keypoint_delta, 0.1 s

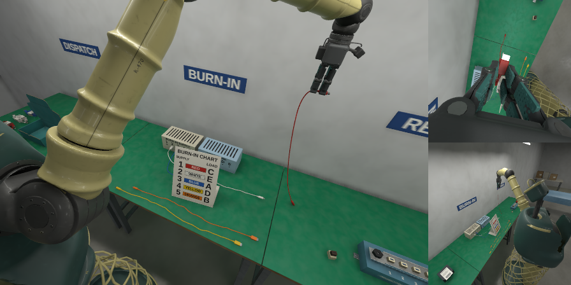R 390 284 651, 0 100 0, -41 0 -91, 15. Base. Camera 945, 3 65 76, 100 -5 0

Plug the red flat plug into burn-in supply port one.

R497500503493501487506501514 B500500500
